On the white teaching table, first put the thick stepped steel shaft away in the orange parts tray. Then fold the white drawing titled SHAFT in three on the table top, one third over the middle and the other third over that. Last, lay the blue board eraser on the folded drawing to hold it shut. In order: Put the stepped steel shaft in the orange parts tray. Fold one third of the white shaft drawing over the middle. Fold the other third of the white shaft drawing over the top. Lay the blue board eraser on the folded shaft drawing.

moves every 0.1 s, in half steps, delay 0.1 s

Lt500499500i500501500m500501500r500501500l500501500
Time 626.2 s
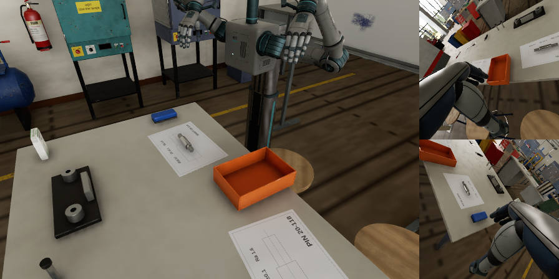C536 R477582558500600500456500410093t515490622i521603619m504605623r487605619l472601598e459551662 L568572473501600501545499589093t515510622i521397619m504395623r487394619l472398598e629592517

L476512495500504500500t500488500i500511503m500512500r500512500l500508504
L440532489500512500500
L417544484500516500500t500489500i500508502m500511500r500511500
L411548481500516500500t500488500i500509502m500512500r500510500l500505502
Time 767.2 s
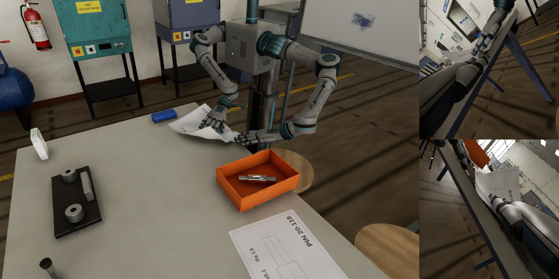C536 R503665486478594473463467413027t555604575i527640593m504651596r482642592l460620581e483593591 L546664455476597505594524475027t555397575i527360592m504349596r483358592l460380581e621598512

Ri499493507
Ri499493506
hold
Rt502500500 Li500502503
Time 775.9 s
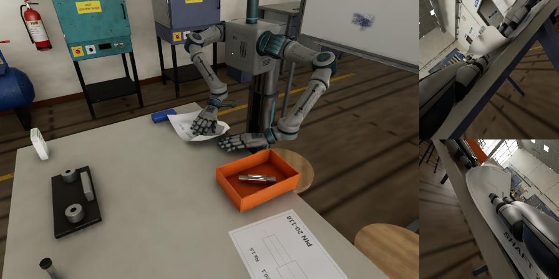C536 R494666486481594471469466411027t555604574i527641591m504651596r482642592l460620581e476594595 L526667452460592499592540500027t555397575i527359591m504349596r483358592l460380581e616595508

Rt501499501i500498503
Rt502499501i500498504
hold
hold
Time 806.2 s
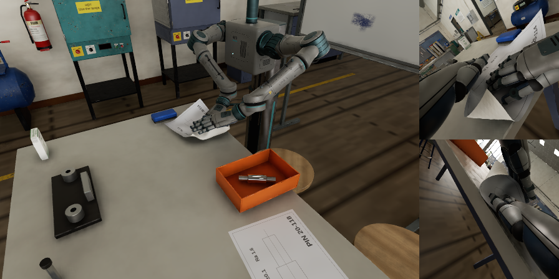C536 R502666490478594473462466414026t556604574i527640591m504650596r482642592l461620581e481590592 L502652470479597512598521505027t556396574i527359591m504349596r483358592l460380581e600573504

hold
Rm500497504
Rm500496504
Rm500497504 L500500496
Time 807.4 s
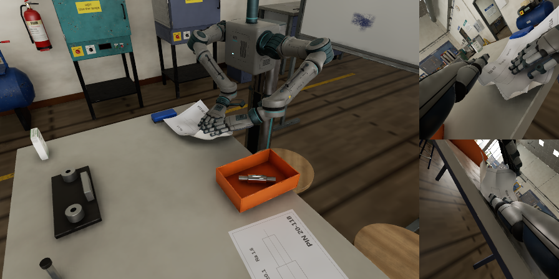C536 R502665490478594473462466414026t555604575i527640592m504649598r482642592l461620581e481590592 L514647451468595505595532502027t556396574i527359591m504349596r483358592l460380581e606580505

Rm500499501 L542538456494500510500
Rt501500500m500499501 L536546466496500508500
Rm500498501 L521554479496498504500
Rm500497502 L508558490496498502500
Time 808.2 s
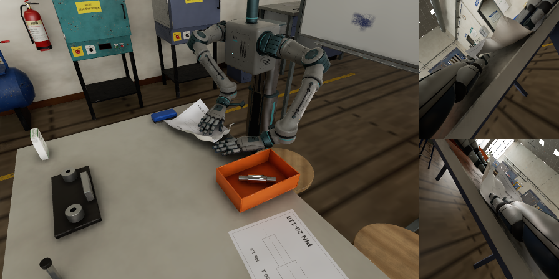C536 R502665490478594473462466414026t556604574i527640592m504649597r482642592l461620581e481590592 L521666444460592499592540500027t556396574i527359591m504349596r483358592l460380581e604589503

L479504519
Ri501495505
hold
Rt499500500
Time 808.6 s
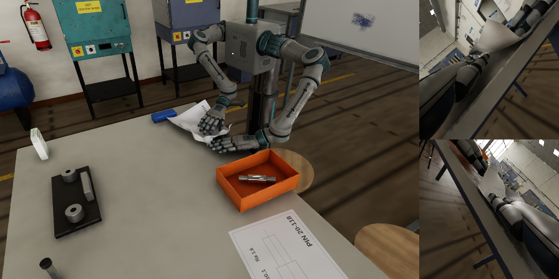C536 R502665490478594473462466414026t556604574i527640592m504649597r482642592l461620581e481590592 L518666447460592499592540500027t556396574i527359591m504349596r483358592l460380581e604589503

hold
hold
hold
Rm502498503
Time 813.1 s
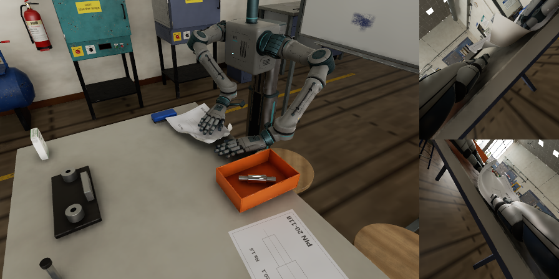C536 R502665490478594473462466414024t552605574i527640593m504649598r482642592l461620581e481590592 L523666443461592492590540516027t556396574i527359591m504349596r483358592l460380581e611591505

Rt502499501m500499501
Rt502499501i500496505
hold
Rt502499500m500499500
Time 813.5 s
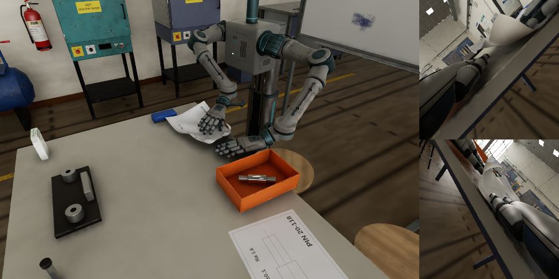C536 R502665490478594473462466414026t555604574i527640592m504650597r482642592l461620581e481590592 L523666443461592492590540516027t556396574i527359591m504349596r483358592l460380581e611591505

hold
Rm501499501
hold
hold
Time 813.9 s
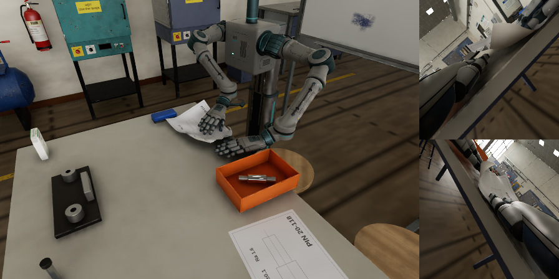C536 R502665490478594473462466414026t556604574i527640592m504650596r482642592l461620581e481590592 L523666443461592492590540516027t556396574i527359591m504349596r483358592l460380581e611591505

hold
hold
hold
L490502497500514500500
Rt500499501 L480504501498524500500
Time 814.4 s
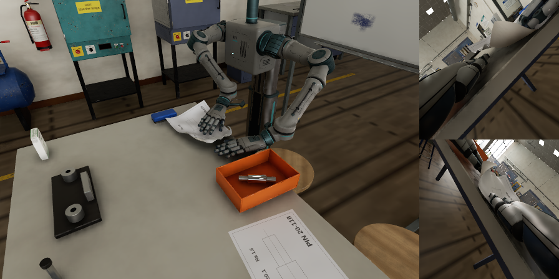C536 R502665490478594473462466414027t556604574i527640592m504650597r482642592l461620581e481590592 L523666443461592492590540516027t556396574i527359591m504349596r483358592l460380581e611591505

Rt499500501 L474504507500522500500
Rt498500501 L475500511500516500500
L477494515500510500500
Rt497500500 L481490517
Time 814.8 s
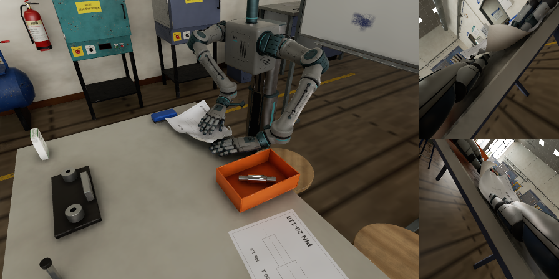C536 R502665490478594473462466414027t555604574i527640592m504650597r482642592l461620581e481590592 L518666445460592498592540502027t556396574i527359591m504349596r483358592l460380581e602589502

Rt496501500 L483484515
Rt496501500i501495505 L485478513
Rt496502501 L487478513
L489480513
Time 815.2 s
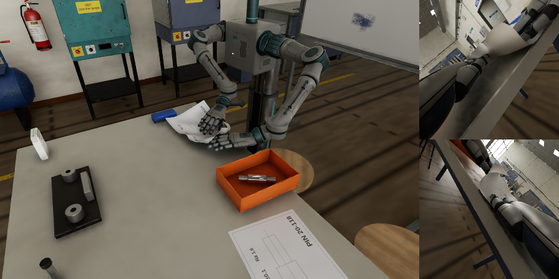C536 R502665490478594473462466414026t552604574i527640592m504650597r482642592l461620581e481590592 L514663448460592499592540500027t556396574i527359591m504349596r483358592l460380581e603588503

Rt499500500 L494488508
Rt499500500
Ri500494506
Rt502499500
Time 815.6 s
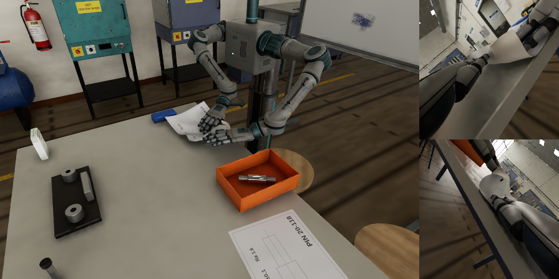C536 R502665490478594473462466414025t550605574i527640592m505650597r482642592l461620581e481590592 L513660450460592498592540501027t556396574i527359591m504349596r483358592l460380581e605587503

hold
hold
Rt501499500i500494507
Rt500499500m500498502
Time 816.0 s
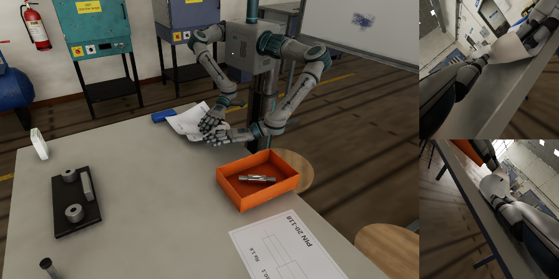C536 R502665490478594473462466414025t551605574i527640592m505650597r482642592l461620581e481590592 L513660450460592499592540501027t556396574i527359591m504349596r483358592l460380581e605587503

Rt499500500
Rt498501500i500495507
Ri500494508
Ri500494507
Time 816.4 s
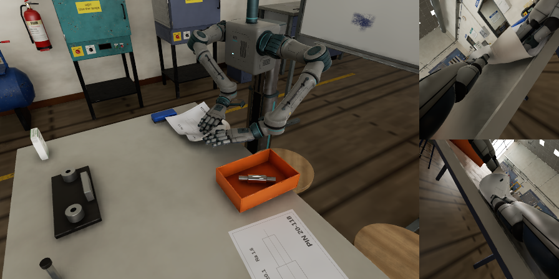C536 R502665490478594473462466414025t550605574i527640592m504650597r482642592l461620581e481590592 L513660450460592499592540501027t556396574i527359591m504349596r483358592l460380581e605587503

Ri500492508
Rt503500501i500492508
Rt504499500i500493508
Rt505499500i500495506m500500501
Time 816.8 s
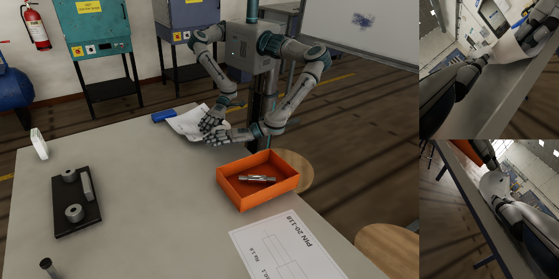C536 R502665490478594473462466414024t550606574i527640593m504649597r482642592l461620581e481590592 L513660450460592499592540501027t556396574i527359591m504349596r483358592l460380581e605587503

Rt505498500i500495505
Rt505498500i501496505
hold
Ri501496504
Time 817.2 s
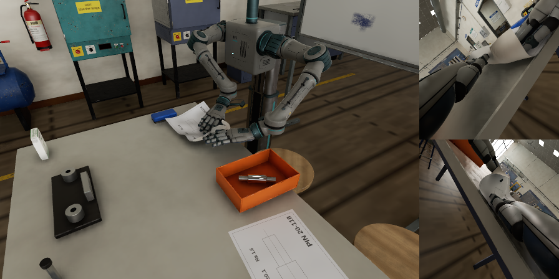C536 R502665490478594473462466414026t555604574i527640593m504650597r482642592l461620581e481590592 L513660450460592499592540501027t556396574i527359591m504349596r483358592l460380581e605587503

hold
Ri501496504m500499500
Ri501496504m500500499
Ri501496503m500500499
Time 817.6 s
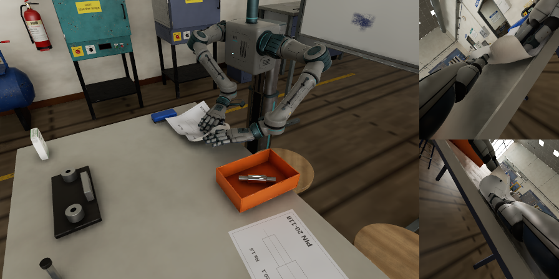C536 R502665490478594473462466414026t556603574i527640593m504650597r482642592l461620581e481590592 L513660450460592499592540501027t556396574i527359591m504349596r483358592l460380581e605587503

hold
Rt500500501i501496503
hold
Ri500495504
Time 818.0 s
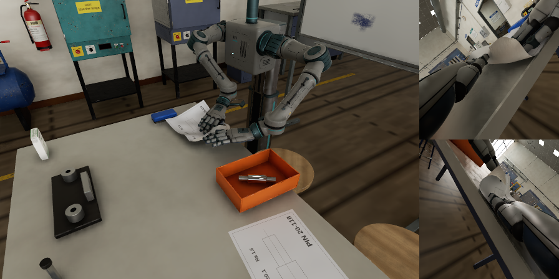C536 R502665490478594473462466414027t557604574i527640592m504650596r482642592l461620581e481590592 L513660450460592499592540501027t556396574i527359591m504349596r483358592l460380581e605587503

hold
Ri500494506m500500501
Ri500493507
Rt499500501m500499502
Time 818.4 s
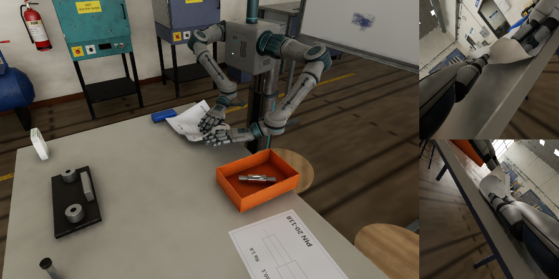C536 R502666490478594473462467414027t557604574i527640591m504650596r482642592l461620581e481590592 L513660450460592499592540501027t556396574i527359591m504349596r483358592l460380581e605587503

Ri500493508
Ri500494507m500499500
Rm500499501
Rt499500501
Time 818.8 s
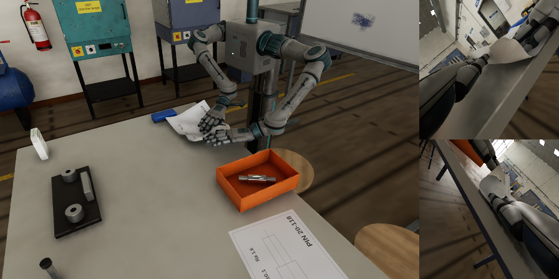C536 R502665490478594473462466414026t557604574i527640592m504650597r482642592l461620581e481590592 L513660450460592499592540501027t556396574i527359591m504349596r483358592l460380581e605587503

Rt500499501
hold
Rt499500501
Rm500499501 L498502500
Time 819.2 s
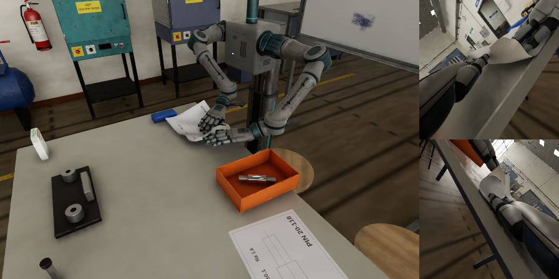C536 R502665490478594473462466414027t556603574i527640592m504650597r482642592l461620581e481590592 L513660450460592499592540501027t556396574i527359591m504349596r483358592l460380581e605587503

L494500508
Rt498500500 L485496519
Rt499500500 L483496527
Rt498500500 L483500529
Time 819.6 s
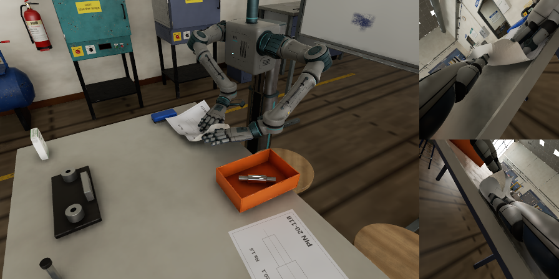C536 R502665490478594473462466414026t556604575i526640592m504650597r482642592l461620581e481590592 L511659452460592499592540501027t556396574i527359591m504349596r483358592l460380581e606586504

Rt499500501i501495507 L483506527
L483510525
L485514521
L487516517
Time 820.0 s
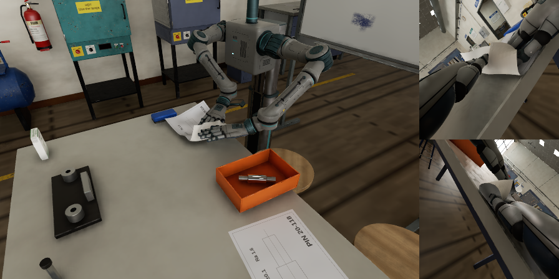C536 R502665490478594473462466414026t555604575i527640593m504650597r482642592l461620581e481590592 L507660458460592498592540501027t556396574i527359591m504349596r483358592l460380581e607586504

Ri500493507 L491512512
L496506504
Rt501500500i501494507m500501500
Ri501496505
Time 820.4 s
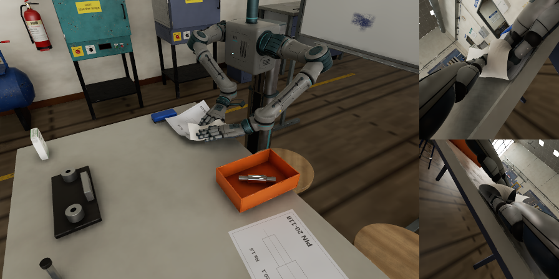C536 R502665490478594473462466414026t555604575i527640593m504649597r482642592l461620581e481590592 L505662461460592498592540501027t556396574i527359591m504349596r483358592l460380581e606587504

hold
Rt502499500i500494507
Rm500500499
Rt501499500m500499500
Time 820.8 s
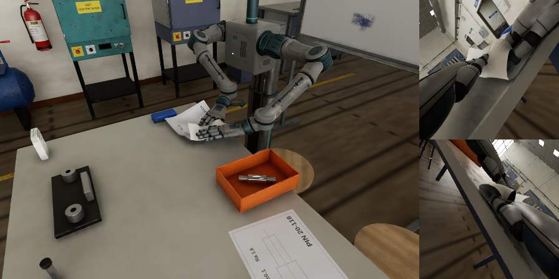C536 R502665490478594473462466414026t555604574i527640593m504650597r482642592l461620581e481590592 L505662461460592498592540501027t556396574i527359591m504349596r483358592l460380581e606587504

Rt501500500
hold
Ri501494506
hold
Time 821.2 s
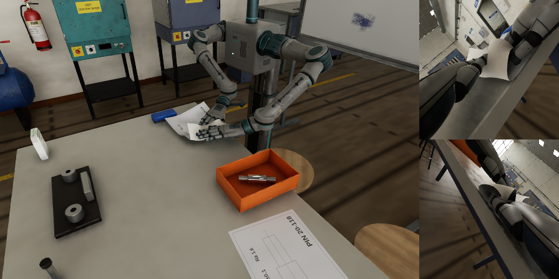C536 R502665490478594473462466414026t556604574i527640593m504649597r482642592l461620581e481590592 L505662461460592499592540501027t556396574i527359591m504349596r483358592l460380581e606587504

Ri501495505m500500501
Ri501497503 Lt501501500
Rt499500501m500500501
Lt500500501
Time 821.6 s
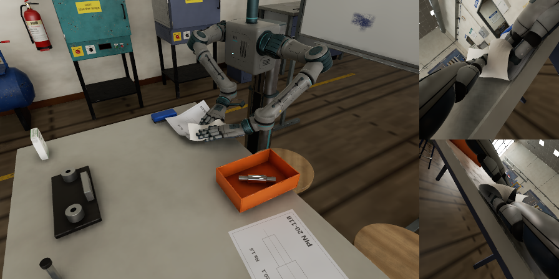C536 R502665490478594473462466414026t556604574i527640592m504650597r482642592l461620581e481590592 L505662461460592499592540501027t556396574i527359591m504349596r483358592l460380581e606587504

Rt500499501i500496504
Rt499500501m500499500
Rm500500499
Ri500496505m500499501
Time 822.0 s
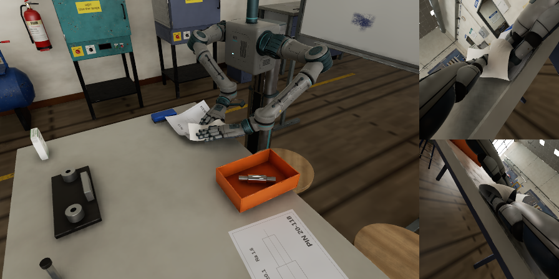C536 R502666490478594473462467414027t556604574i527640591m504650596r482642592l461620581e481590592 L505662461460592499592540501027t556396575i527359591m504349596r483358592l460380581e606587504

hold
Rt500499501
hold
Rt499499502
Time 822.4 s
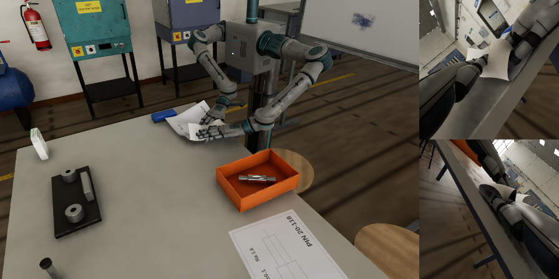C536 R502666490478594473462467414027t556604574i527640592m504650596r482642592l461620581e481590592 L505662461460592499592540501027t556396575i527359591m504349596r483358592l460380581e606587504

Rm501499502
Ri500496505
L498498498498502494500
L498492496495506482500
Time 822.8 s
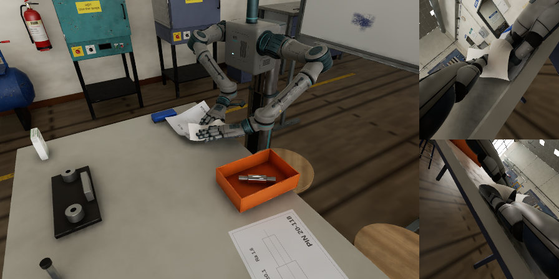C536 R502665490478594473462466414027t556604574i527640592m504650597r482642592l461620581e481590592 L505662461460592499592540501027t556396575i527359591m504349596r483358592l460380581e606587504

Ri501496505 L500488492491506472500
Rt499500501 L503486490488506469500
Rm501499501 L503486490488508469500
L501486490490508467500
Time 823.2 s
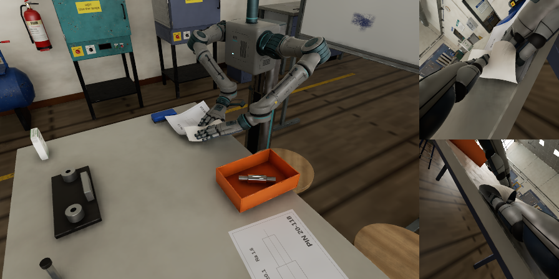C536 R502665490478594473462466414027t556604574i527640592m505650597r482642592l461620581e481590592 L506660460476597494597524495027t556396575i527359591m504349596r483358592l460380581e600577503

Rm500499500 L499484490492508468500
Ri501496504 L499484490492510468500m501500500e425442512
L497486488494512468500
L495486488494512468500i500501501
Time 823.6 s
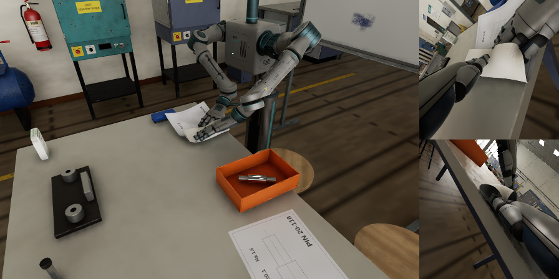C536 R502665490478594473462466414026t556604574i527640592m505649597r482642592l461620581e481590592 L507655457499599488599500487027t556396575i527358590m504349596r483358592l460380581e587564505

L496490492493510472500
Rm500500501 Li500503503m501501501
Li500503503
Rt498499502 Li500503504m501502502
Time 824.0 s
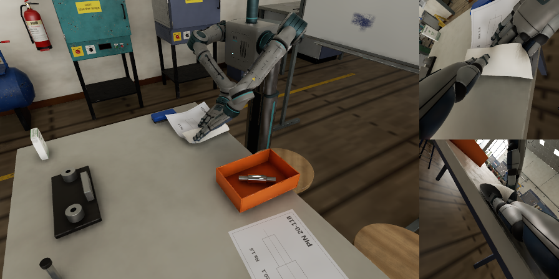C536 R502665490478594473462466414026t556604574i527640592m505649597r482642592l461620581e481590592 L507652456515597483597482481028t556396575i527358590m504349595r483358592l460380581e576558508

Li500503503m501503503
Ri501496505 Lm501504503
L500508498
Rm499500500 L500512498i500502502m501503503
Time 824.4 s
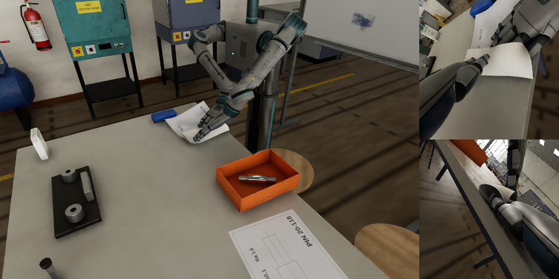C536 R502665490478594473462466414027t556604574i527640592m505650597r482642592l461620581e481590592 L507652456515597483597482481026t556396575i527361592m504350596r483358592l460380581e576558508

L500512498i500502503
L500512498m501502504
Rm500499501 L500510498m501502503
L500512500i500500501m501502503
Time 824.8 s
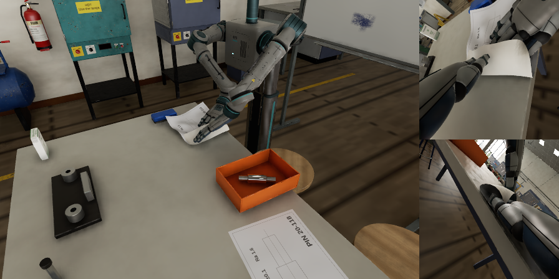C536 R502665490478594473462466414027t555604574i526640592m504650596r482642592l461620581e481590592 L507653455515597483597482481025t556396575i527361594m505351597r483358592l460380581e575559507

R500502498500500500500 L498502498
Rm500499501
Li500500499
Rt498500501i501497503 Li500498498m499501502
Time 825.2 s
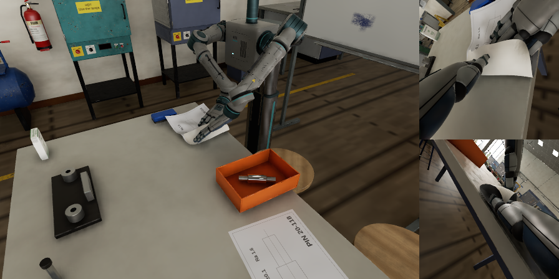C536 R502665490478594472462465414026t555603575i527639594m504649597r482642592l461620581e481590592 L507653455515598483597482481025t556396575i527361594m506351598r483358592l460380581e576559507

Li500499498
Rt497500500i501497502m500501499
Rt497501500 Lm499501501
Rt496501500i501498502 Lm499500500
